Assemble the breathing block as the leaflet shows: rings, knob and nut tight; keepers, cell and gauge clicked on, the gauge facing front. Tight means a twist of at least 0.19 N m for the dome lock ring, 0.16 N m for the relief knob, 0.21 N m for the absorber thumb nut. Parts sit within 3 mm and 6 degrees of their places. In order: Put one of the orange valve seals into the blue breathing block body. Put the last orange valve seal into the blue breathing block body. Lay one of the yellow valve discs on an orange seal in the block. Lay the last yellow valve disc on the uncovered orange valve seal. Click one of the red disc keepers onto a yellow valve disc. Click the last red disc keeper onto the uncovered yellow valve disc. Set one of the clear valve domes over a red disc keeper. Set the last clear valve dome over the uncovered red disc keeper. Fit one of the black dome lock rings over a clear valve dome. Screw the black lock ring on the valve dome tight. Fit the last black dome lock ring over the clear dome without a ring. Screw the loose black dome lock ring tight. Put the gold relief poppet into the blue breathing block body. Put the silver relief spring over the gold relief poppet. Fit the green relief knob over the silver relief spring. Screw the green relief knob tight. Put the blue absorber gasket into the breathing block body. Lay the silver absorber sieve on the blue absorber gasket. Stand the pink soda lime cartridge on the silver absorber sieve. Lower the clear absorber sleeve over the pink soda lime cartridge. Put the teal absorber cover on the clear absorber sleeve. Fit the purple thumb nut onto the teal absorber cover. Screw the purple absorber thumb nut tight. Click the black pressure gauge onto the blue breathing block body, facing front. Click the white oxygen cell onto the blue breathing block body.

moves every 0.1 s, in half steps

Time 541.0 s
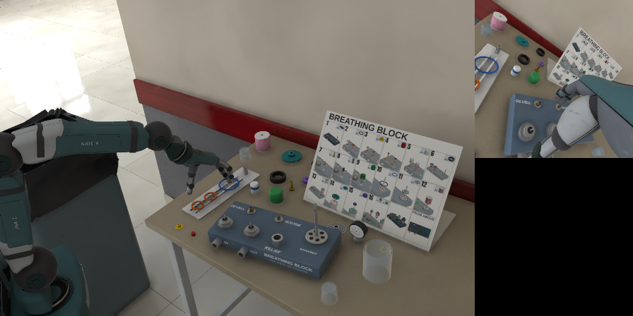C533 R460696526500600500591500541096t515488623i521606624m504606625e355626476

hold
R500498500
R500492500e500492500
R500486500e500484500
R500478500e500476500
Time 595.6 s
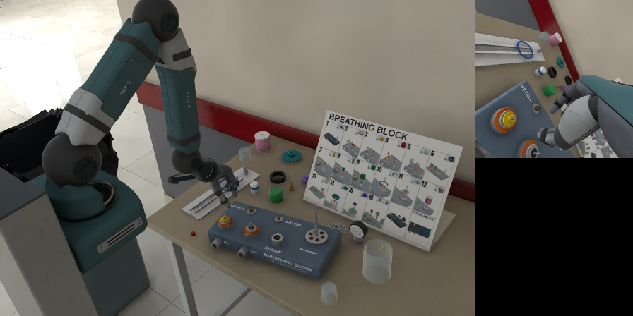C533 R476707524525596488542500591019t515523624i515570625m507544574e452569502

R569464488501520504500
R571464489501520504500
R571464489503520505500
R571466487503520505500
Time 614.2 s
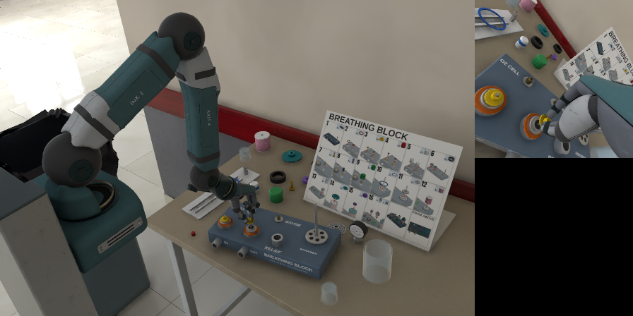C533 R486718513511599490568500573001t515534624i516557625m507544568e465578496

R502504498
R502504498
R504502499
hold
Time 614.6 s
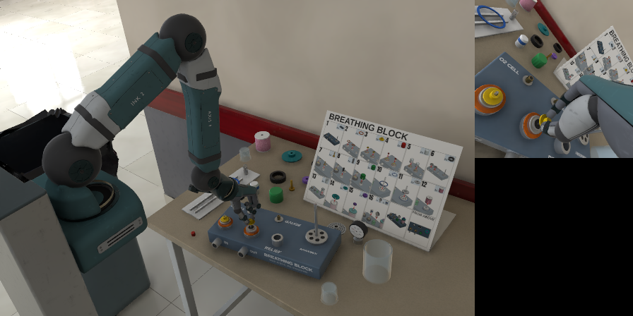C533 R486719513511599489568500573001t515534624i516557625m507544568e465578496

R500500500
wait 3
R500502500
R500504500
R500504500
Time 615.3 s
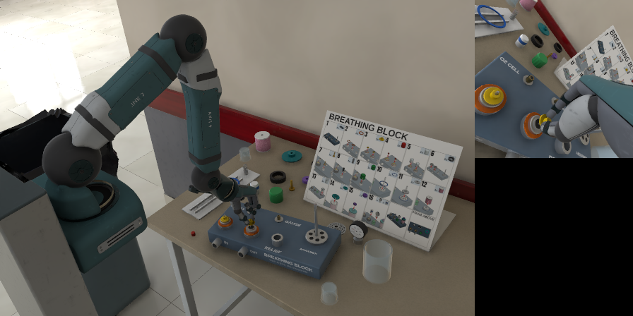C533 R486720513511599489568500573001t515534624i516557625m507544568e465579496

R500504500
R500506500
R500506500
R500508500
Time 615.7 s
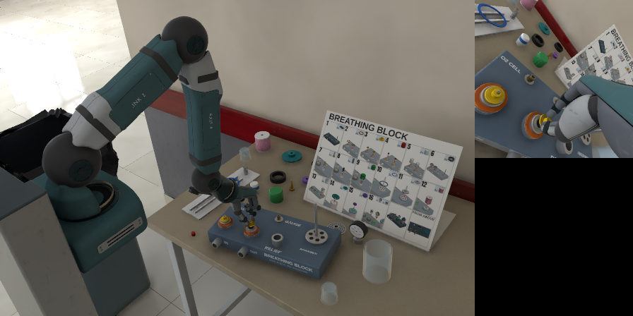C533 R486721513511599489568500573001t515534624i516557625m507544568e466580497

R500510500
R500510500
R500508500
R500508500
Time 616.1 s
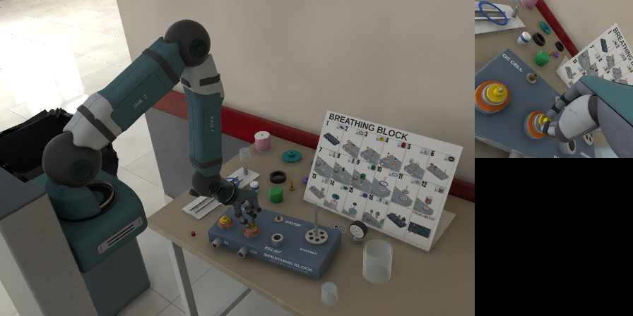C533 R486723513511599489568500573001t515534624i516557625m507544568e467582497

R500506500
hold
hold
hold
Rt500502500i500498500
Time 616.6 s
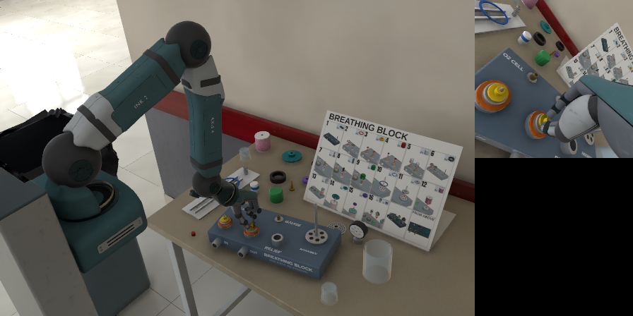C533 R486723513511599489568500573001t515534624i516557625m507544568e467583497

Rt500499500i500499500
Rt500498500i500502500
Rt500496500i500504500
Rt500490500i499512500m500500502
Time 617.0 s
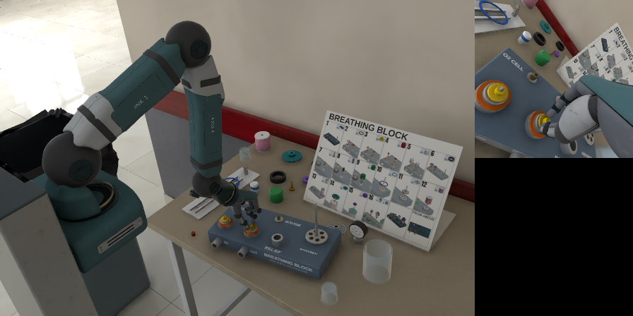C533 R486723513511599489568500573006t515531624i516560625m507544568e467583497

Rt500492500i499510500
hold
Rm499500502
Rm499500502
hold
Rm500500502
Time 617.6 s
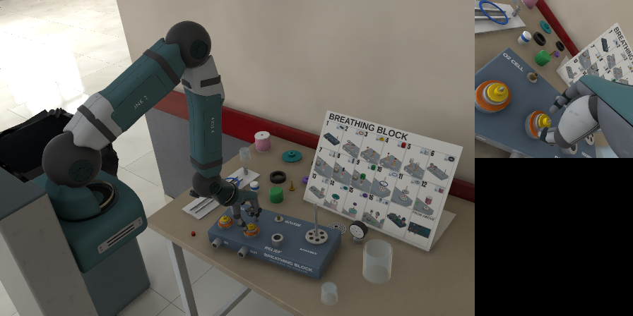C533 R486723513511599489568500573017t515524624i515569625m506544572e467583497

Rm500500502
Rm500500502
Rm500500502
hold
R500494498
R500482498m500500501
R496468501
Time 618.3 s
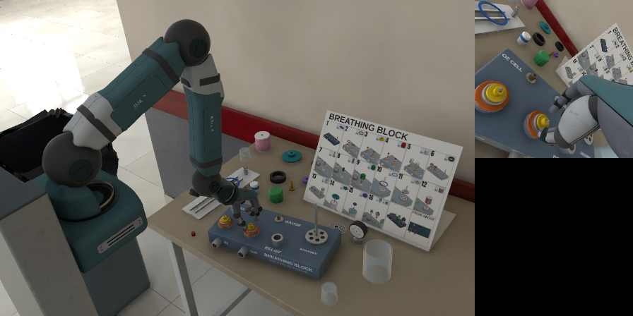C533 R486722513511599489568500573017t515524624i515569625m506544574e466581497

R491456505500498500500
R478458511500492500500
R463474519498486498500
R452488523498482498500
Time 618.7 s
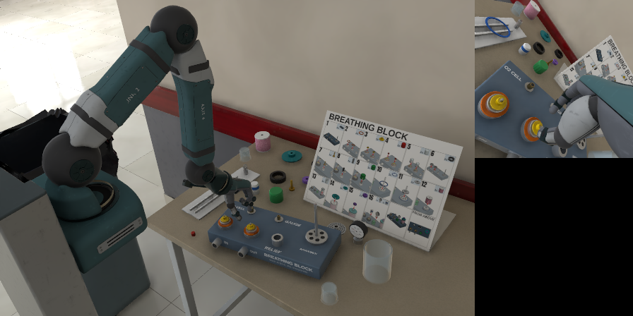C533 R482714515513599490564500577017t515524624i515569625m506544574e461573497

R448496524498482498500
R445500526498480498500
R443502526498480500500
R445504526498480500500
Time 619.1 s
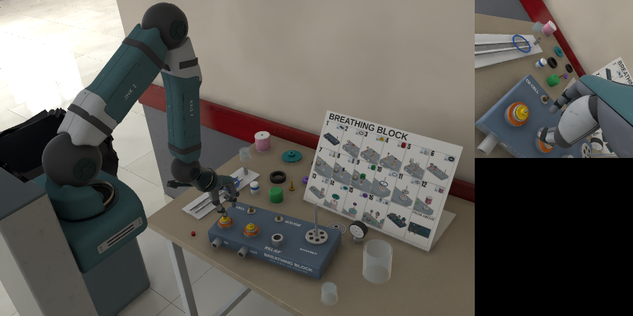C533 R472713519516598490554500584017t515524624i515569625m506544574e455573503

R445506526498478498500
R445508526498478498500
R446512524500480498500
R444516522500480498500
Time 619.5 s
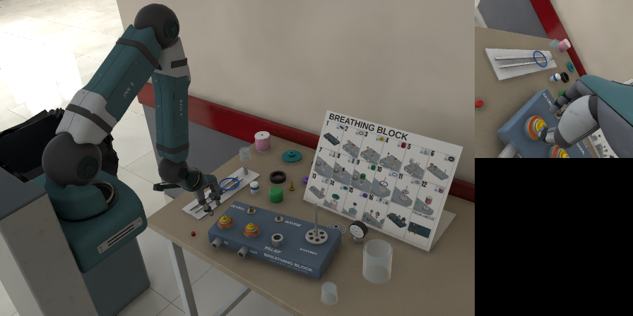C533 R459715524519598492539500592017t515524624i515569625m506544574e449576510

R444520522500478498500
R444522520500478498500
R447526518500480498500
R449530514500480500500
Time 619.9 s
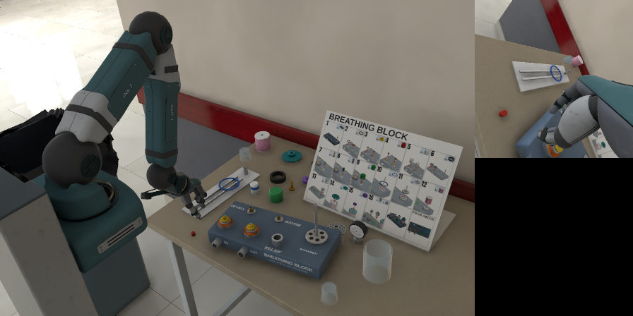C533 R449719528522597494526500597017t515524624i515569625m506544574e443582519

R453534513500482498500
R462542512500486498500
R472550508500490500500
R483550505500494500500
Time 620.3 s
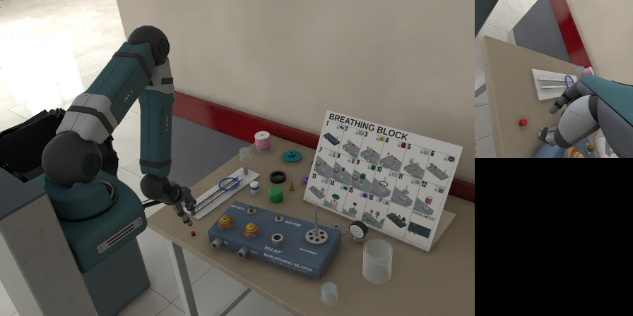C533 R440729530524597497513500599017t515524624i515569625m506544574e439593526

R491546503
R498536500
R500528500
R500518500
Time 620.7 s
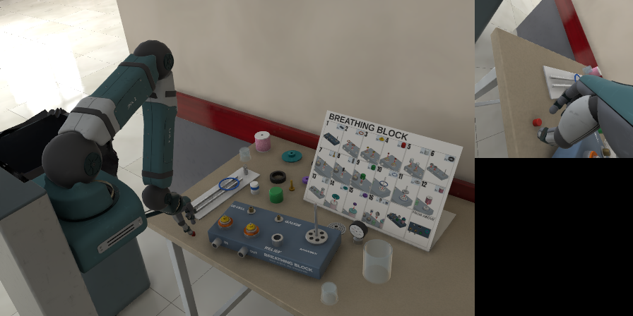C533 R440737530524597497512500599017t515524624i515569625m506544574e439602529

hold
hold
hold
R500502498
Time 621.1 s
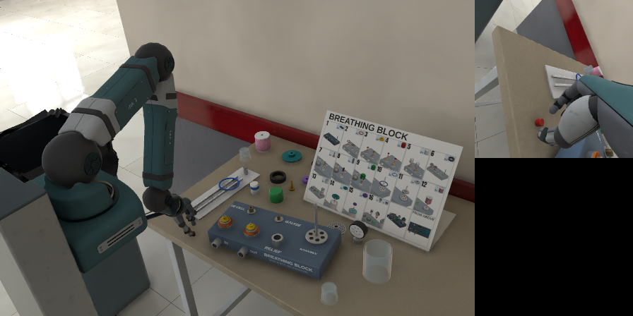C533 R440738530524597497512500599017t515524624i515569625m506544574e439603529

R500506498
R502510498
R502512500
R502512500
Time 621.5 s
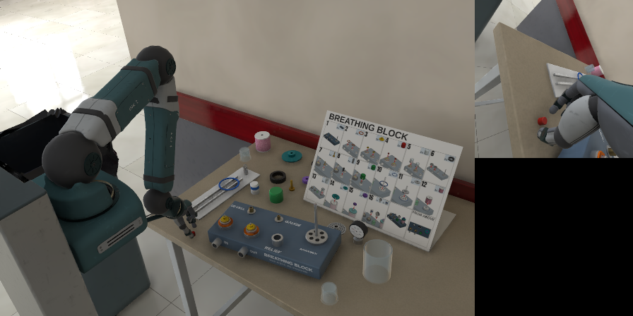C533 R440740530524597497512500599017t515524624i515569625m506544574e440605529

R500510498
R500510498
R500508500
R500506500
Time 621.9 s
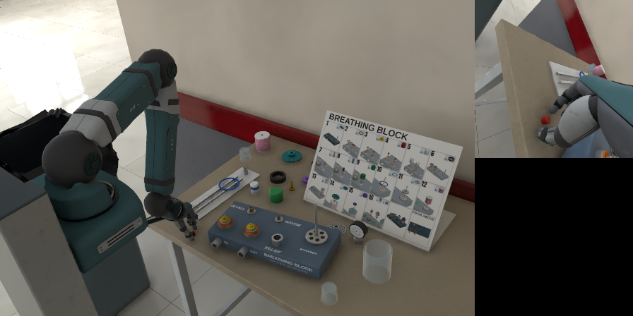C533 R440742530524597497512500599017t515524624i515569625m506544574e440607530

R500504500
hold
R500502500
hold
R500500500
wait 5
R498500500t500503500i500497500
Rt501504499i501496499m500500499
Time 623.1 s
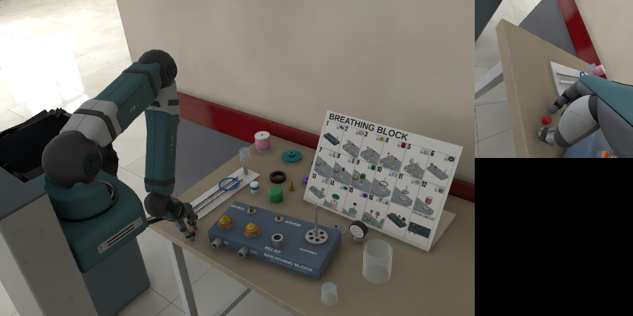C533 R440743530524597497512500599017t515524624i515569625m506544574e440608530

Rt501505499i501495499m500500497
hold
Rt500503500i500497500m500500497
Rt499501501i499499501m500500502
Rt499501501i499499501
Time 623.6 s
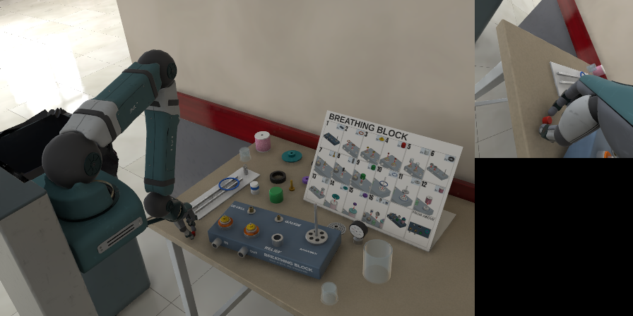C533 R440743530524597497512500599009t515530624i516564625m506544572e440608530

Rt500502501i500497501
Rt500504500i500495500
Rt500505500i501494500
R500500498t500505500i501493500
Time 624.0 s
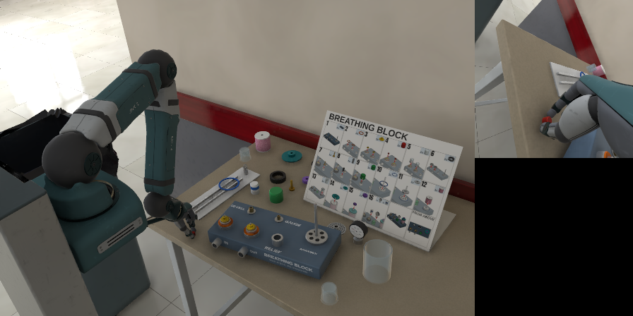C533 R440742530524597497512500599003t515533624i516560626m506544574e440608530

Rt500504500i501494500
R500500500t500502499i500496498
Rt501506498i501493497m500500499
Rt501508497i501492497m500500497
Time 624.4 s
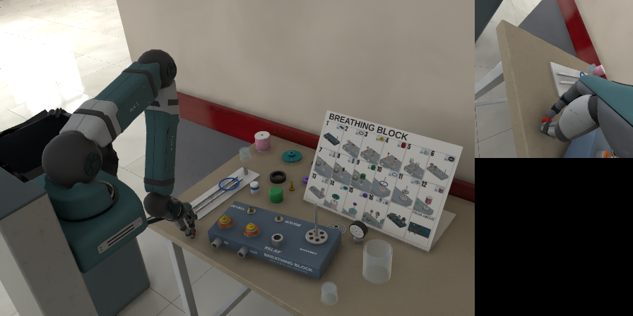C533 R439742530524597497512500599002t515534624i516557625m506544574e440607530

Rt501506498i501496498
Rt500504499i500497499m500500497
Rm500500497
Rm500500497
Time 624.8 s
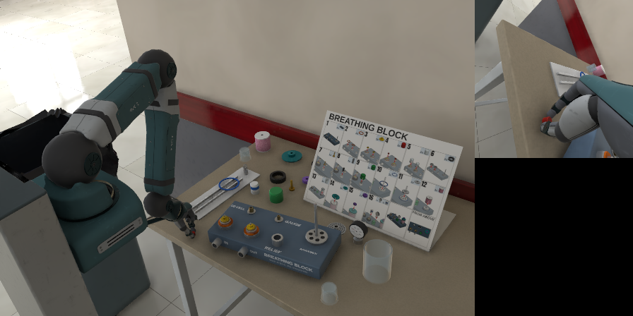C533 R439742530524597497512500599002t515534624i516558626m506544570e440607530

Ri501496499
R500498500
R500496500
R500492500
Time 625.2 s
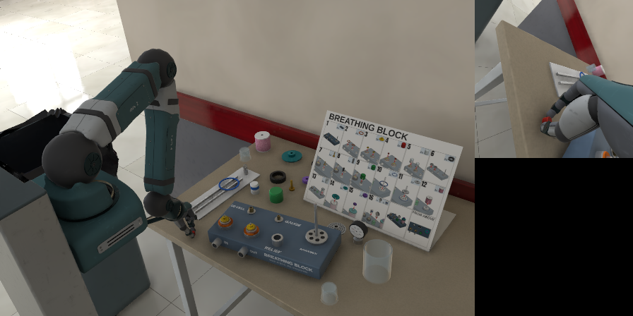C533 R439742530524597497512500599002t515534624i516558626m506544568e440607530

R500488500
R500482500
R498478500
R500468500
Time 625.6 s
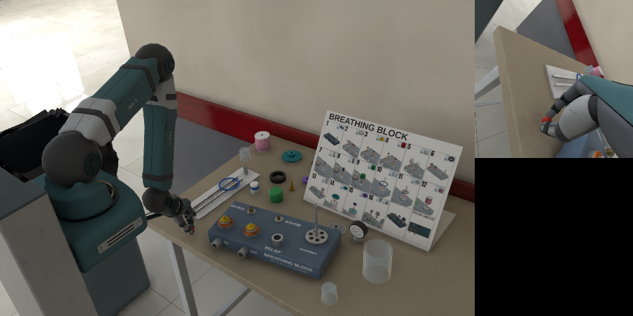C533 R439738530524597497512500599002t515534624i516558626m506544568e439603529

R500458500
R502452498
R505452497
R510454498500504500500
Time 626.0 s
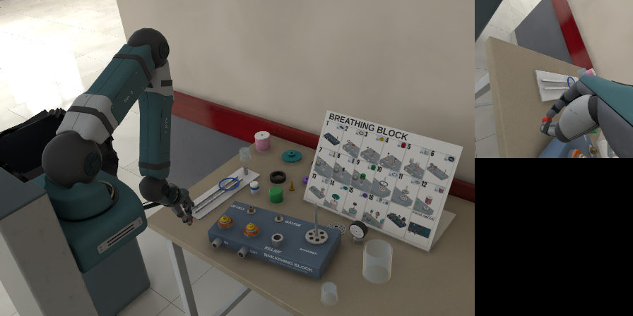C533 R440728530524597497513500599002t515534624i516558626m506544568e438593527

R516456498500506500500
R523462495500508500500
R530466492500510500500
R537472494500512500500t502504499i500496499
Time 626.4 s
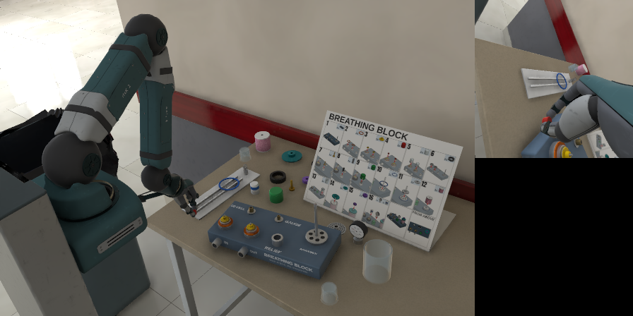C533 R445720529523597496519499598002t515534624i516558626m506544568e440583521

R542478492498512500500
R544482491498514500500
R546484489500514500500
R546488489500514500500
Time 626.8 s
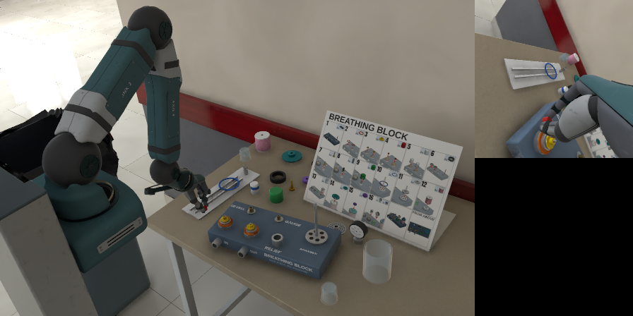C533 R454716527523597493529500596002t516534624i516558626m506544568e445577515

R547492487500514500500
R547496485500514498500
R547500485500514498500
R538506488500512500500
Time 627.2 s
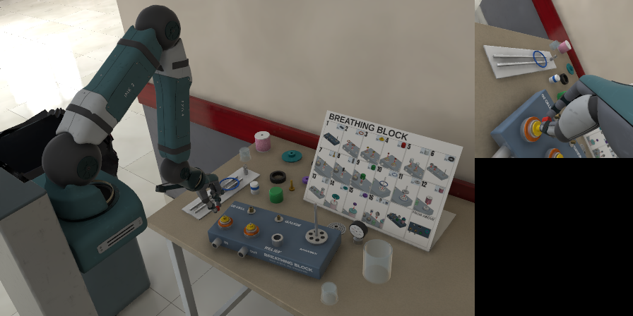C533 R464715525522597491538500592002t516534624i516558626m506544568e450576510

R530512490498508500500
R517516493t499504499
R507516495
R502510498
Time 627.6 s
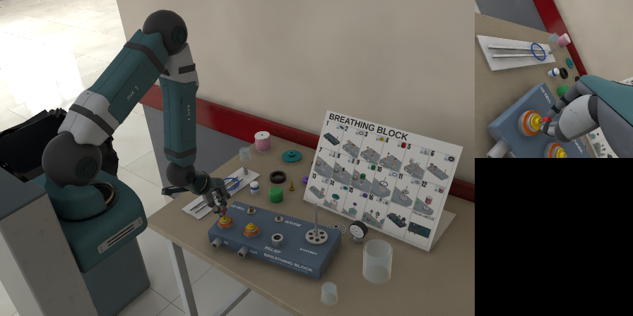C533 R467719524522597490540500591002t515534624i516558626m506544568e454579509

hold
hold
hold
R500502500
R500502502
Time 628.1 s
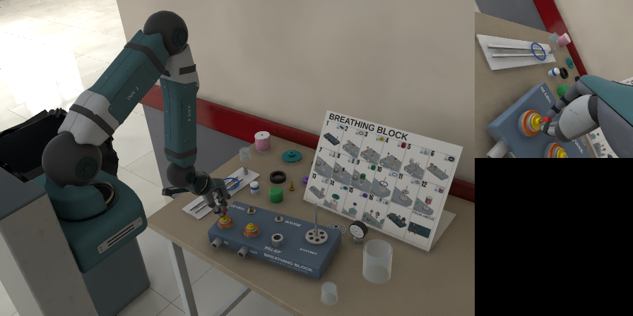C533 R467719524522597490540500592002t515534624i516558626m506544568e454579509

R500502502
R500502502
hold
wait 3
R500502500
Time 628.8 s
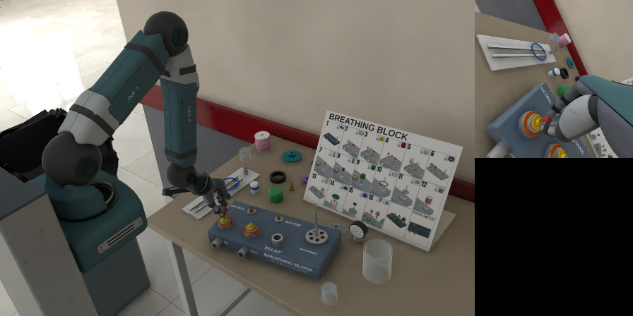C533 R467719524522597490540500592002t515534624i516558626m506544568e454580509

hold
R502502500
R500502500
R500502500
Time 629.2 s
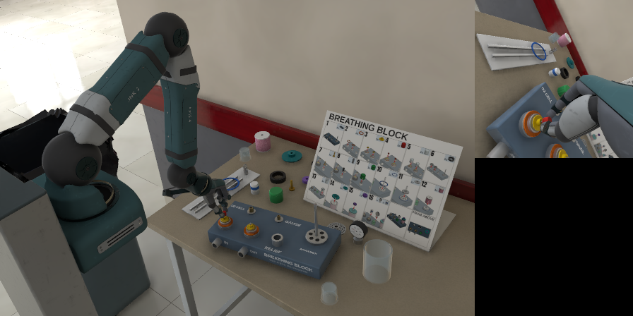C533 R467720524522597490540500592002t515534624i516558626m506544568e454580510

R500502500
R500502500
R500502500
R500502500
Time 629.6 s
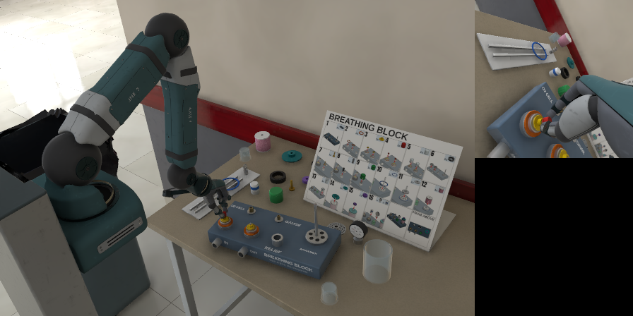C533 R467720524522597490540500592002t515534624i516558626m506544568e455581510

R500502500
R500502500
R500502500
R500504500
hold
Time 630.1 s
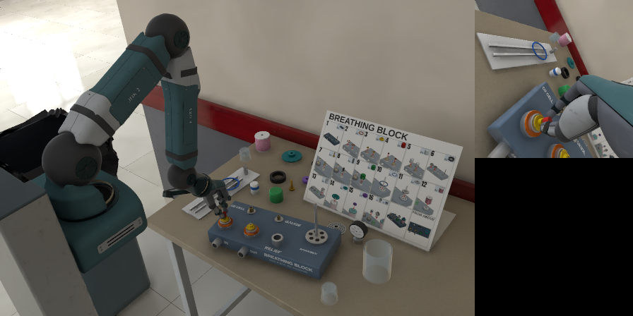C533 R467721524522597490540500592002t515534624i516558626m506544568e455581510

Rt501504499
R500500500t501505498i501495498m500500499
hold
Rm500500498
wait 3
Rt500504499i500497499
R500498500m500500501
hold
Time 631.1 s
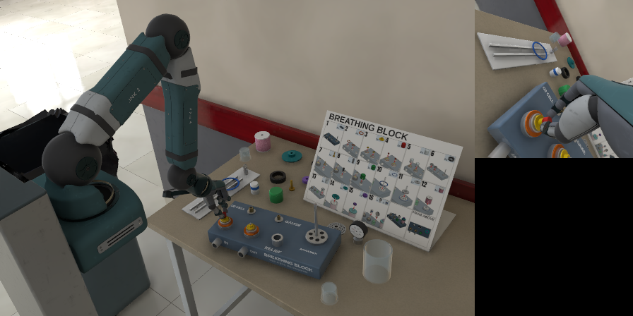C533 R467721524522597490540500592002t516534624i516558625m507544567e455581510

R500498500
hold
R500496500
Ri501496499
R500500500t500506499i501495499
Ri501494499m500500499
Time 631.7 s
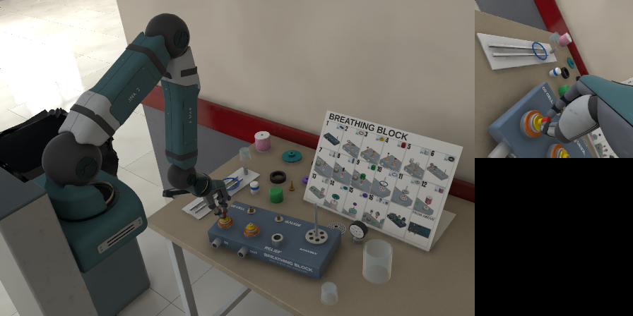C533 R467721524522597490540500592002t516534624i516558625m507544567e455581510

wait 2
Rm500500499
hold
Rt500505499i500496499
Rt500502500i500499500
Rt500499500i500501500m500500501
Rt500497500i500503500
Rt500495500i500505500
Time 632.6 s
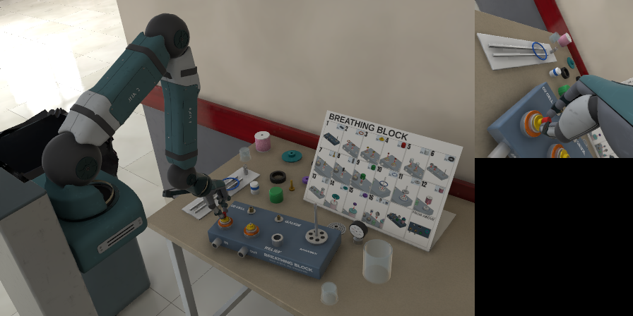C533 R467721524522597490540500592005t516532625i516560626m507544566e455581510

Rt500486499i499515499m500499503
Rt500491500i499512500m500499505
Rm500500505
Ri500501500m500500505
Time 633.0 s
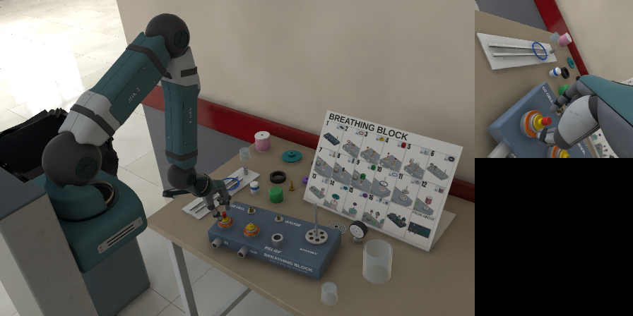C533 R467721524522597490540500592020t515522624i515572626m507543571e455581510

Rm500500502
Rm499500502
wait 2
R500488500m500500501
R500476500
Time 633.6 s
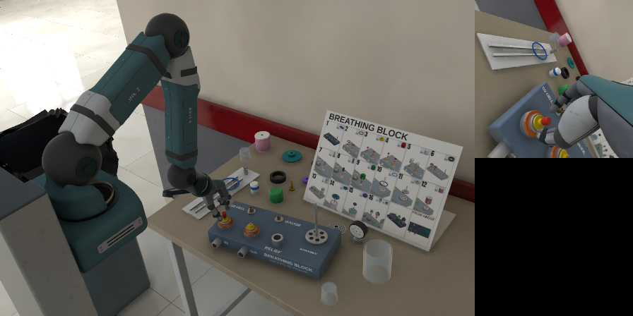C533 R467720524522597490540500592020t515522625i515571626m506543574e454580510

R498464500
R500458502
R508456511
R517460523500500500500
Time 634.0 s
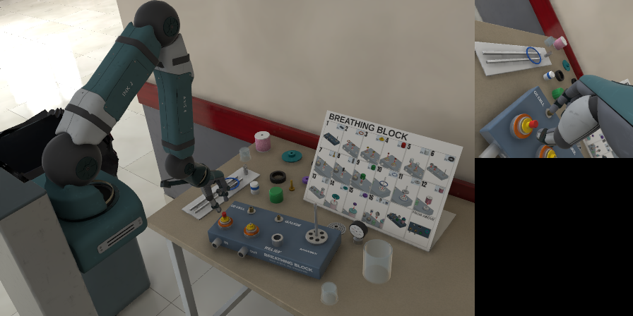C533 R467711525522597490540500592020t515522625i515571626m506543574e451571506

R521482534501504504500
R524506542503510509500
R528520553504514513500
R531524561506516515500
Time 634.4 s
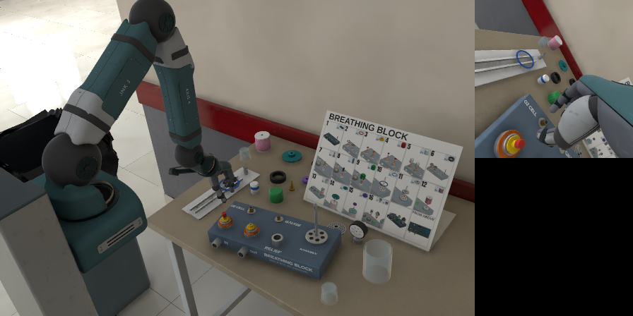C533 R472711534515598491545501589020t515522625i515571626m506543574e449571506

R532524566508518515500
R534522568508520515500
R534518570507520517500
R532516570505520517500
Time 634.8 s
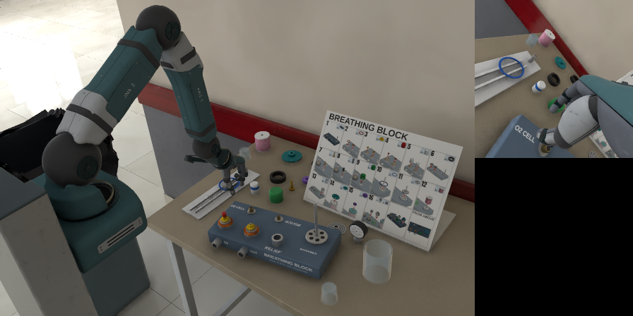C533 R478715547504600494556503583020t515522625i515571626m506543574e451577510

R530514569506520515500
R530512569508520515500
R529510571508522515500
R529508571505522517500
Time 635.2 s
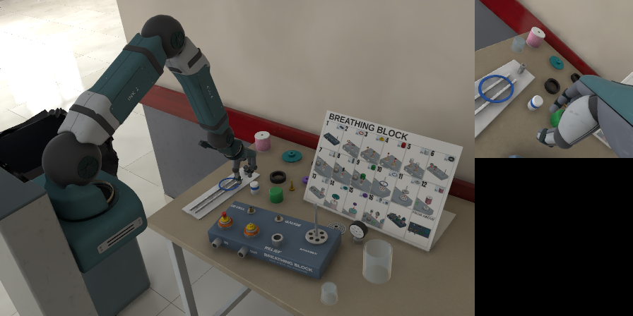C533 R484719564489599499569508572020t515522625i515571626m506543574e452583514

R528508569505522517500
R525506571505524517500
R523500570505524517500
R522496568506524515500
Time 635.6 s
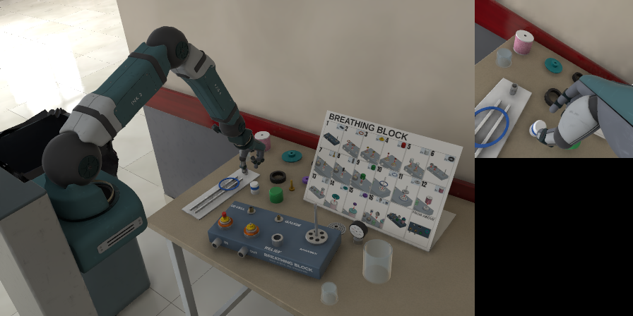C533 R488720578478597504578515561020t515522625i515571626m506543574e452591518

R520494566506524515500
R520494564504524515500
R517492563504524515500
R513488561504526515500
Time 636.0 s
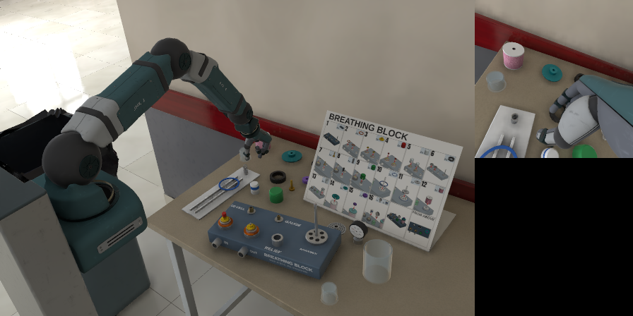C533 R492719593468594511585523547020t515522625i515571626m506543574e452599521

R511486558504526515500
R510484556504526515500
R506484552502526514500
R505482549502526514500
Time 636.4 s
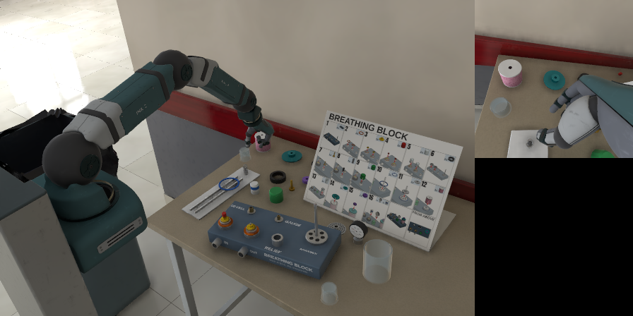C533 R494715607459589521590534528020t515522625i515571626m506543574e451608524

R501478545502526512500
R499478542502526512500
R498478536502524512500
R497482530500522510500
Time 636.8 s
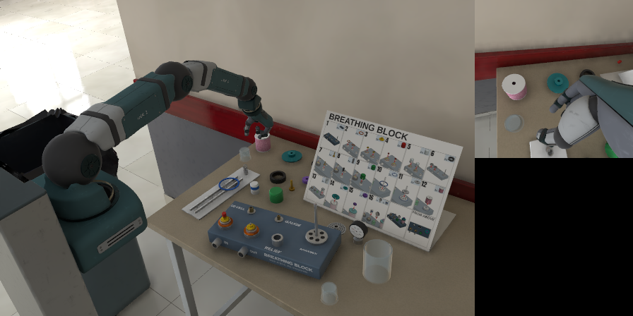C533 R493710616456585530590543511020t515522625i515571626m506543574e449616526

R496484524501516508500
R496488516501512506500
hold
R500498502
